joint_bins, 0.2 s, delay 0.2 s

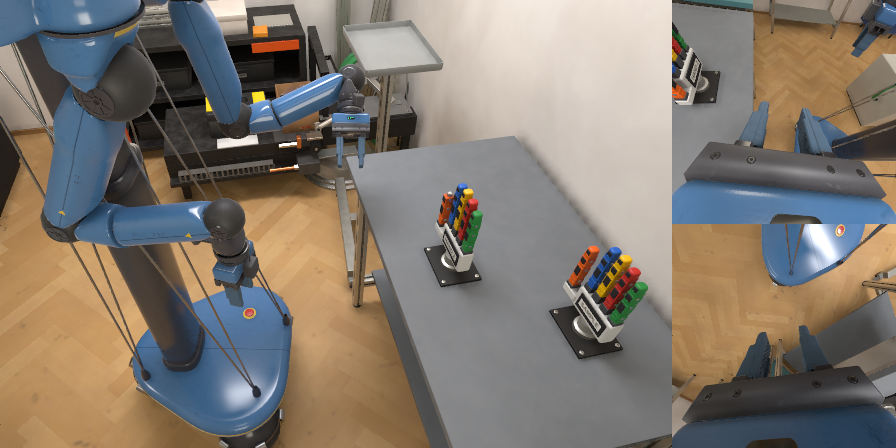R joints 7 -39 143 0 -104 8, 199 -231 926, 0 0 -100, 26 97 0, 42. L joints 13 3 109 60 -112 102, 435 111 1012, 0 -82 -57, -100 0 0, 42. Torso joints 751. Base. Camera 406 -842 1770, 0 70 -72, 100 1 1

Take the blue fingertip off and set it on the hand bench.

126 128 128 128 128 130 114 129 128 128 128 128 128 115 128 159 111 135
